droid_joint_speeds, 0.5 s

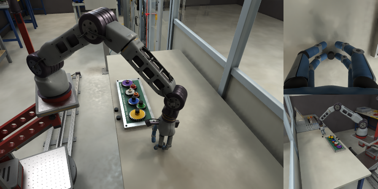R joints 51 53 79 -9 58 -123, 647 -508 872, -20 4 -98, 22 98 0, 20, tips 19 -17 146, 18 19 146, -18 19 146, -18 -18 147. Torso joints 430. Base. Camera 358 -970 1548, 33 73 -60, 91 -41 0

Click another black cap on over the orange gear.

[0.00, -0.02, 0.01, 0.00, 0.01, 0.00, 1.00, 0.000, 0.026, -0.013, 0.000, -0.040, -0.017, 0.000, -0.040, -0.018, 0.000, 0.041, -0.020, 0.000, 0.000, 0.000, 0.000]
